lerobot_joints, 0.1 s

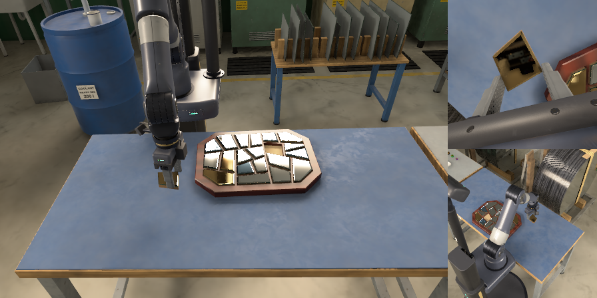R joints -9 46 84 0 50 -71, 534 72 96, 0 -1 -100, -99 17 0, 56. Torso joints 530. Base. Camera 1194 263 722, -78 -5 -63, -3 100 -5
{"j1.pos": -8.7, "j2.pos": 46.0, "j3.pos": 84.3, "j4.pos": -0.4, "j5.pos": 49.7, "j6.pos": -71.1, "grip.pos": 51, "t1.pos": 530.0, "forward.pos": 0.0, "left.pos": 0.0, "turn_left.pos": 0.0}

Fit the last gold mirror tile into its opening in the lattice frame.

{"j1.pos": -16.7, "j2.pos": 43.5, "j3.pos": 89.0, "j4.pos": -0.1, "j5.pos": 47.6, "j6.pos": -61.8, "grip.pos": 43, "t1.pos": 530.0, "forward.pos": 0.0, "left.pos": -0.1, "turn_left.pos": 0.0}
